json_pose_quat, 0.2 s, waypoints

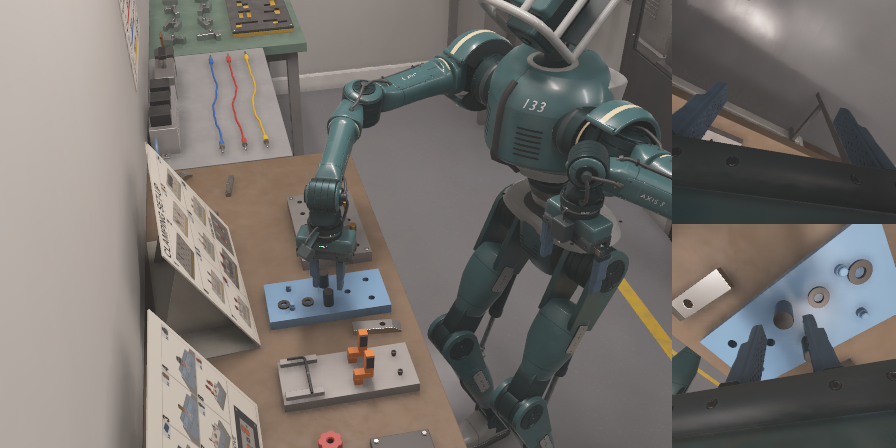R 567 8 78, 0 0 -100, 75 -66 0, 38. L 269 351 226, 0 0 -100, 0 100 0, 110. Base. Camera 1127 1121 1108, -38 -72 -58, -87 48 -3
{"right": {"position": [0.567, 0.008, 0.078], "rotation": [0.001, 0.912, 0.410, 0.000], "gripper": 0.038}, "left": {"position": [0.269, 0.351, 0.226], "rotation": [0.000, 0.000, 1.000, 0.000], "gripper": 0.110}, "base": [0.000, 0.000, 0.000]}

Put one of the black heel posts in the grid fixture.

{"right": {"position": [0.569, 0.008, 0.069], "rotation": [0.001, 0.912, 0.410, 0.001]}}
